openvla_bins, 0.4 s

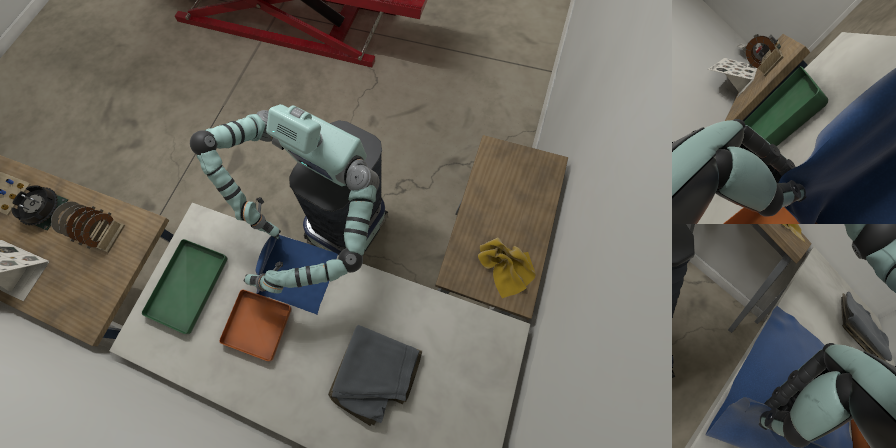R -254 44 1609, 2 30 95, 83 52 -19, 0, tips 13 24 104, 17 34 102, 4 35 104. L -330 236 1544, -7 32 94, 98 18 1, 0, tips 12 -28 104, 18 -39 104, 3 -39 106. Base. Camera 1580, -10 -36 -93

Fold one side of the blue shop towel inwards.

133 131 130 130 126 129 0 128 128 128 128 128 128 128 128 128 135 132 129 128 125 129 0 128 128 128 128 128 128 128 128 128 128 128 128
